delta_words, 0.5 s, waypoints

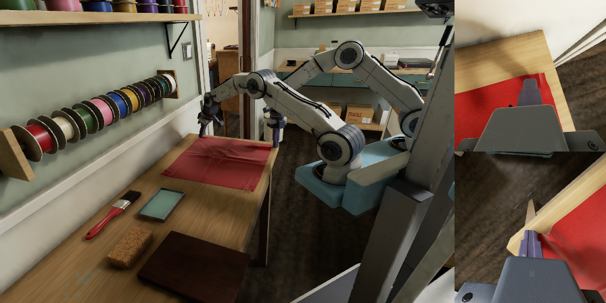R 207 523 1016, 1 100 0, -92 0 -40, 0. L -158 511 1137, -33 87 35, 52 -14 84, 0. Camera 537, -2 48 88, 100 4 0

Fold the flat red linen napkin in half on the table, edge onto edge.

R left 21 up 42 away 14 tipaway 0 open 30 L right 48 up 33 near 95 tipnear 3 ccw 11 tipright 8 open 15
